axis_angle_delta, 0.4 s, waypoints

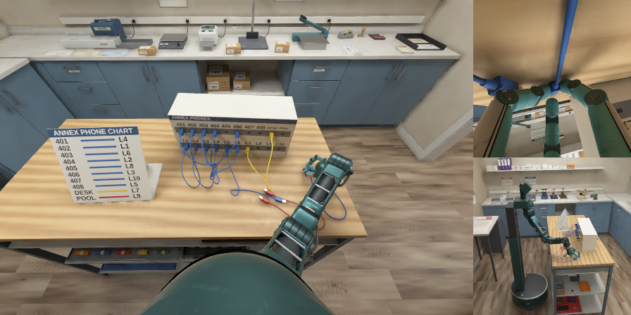R 596 -324 21, 70 19 -69, 29 80 53, 14, tips 0 -11 151, 17 10 157, -14 8 152. Base. Head 0 50. Camera 107 0 669, 64 0 -77, 0 -100 0

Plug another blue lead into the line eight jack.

position: 0.0 0.0 0.0; gripper: 0.0; thumb: 0.0 0.1 -0.1; index: -0.4 -0.2 -0.1; middle: 0.0 0.0 0.0
base: 0.0 0.0 0.0
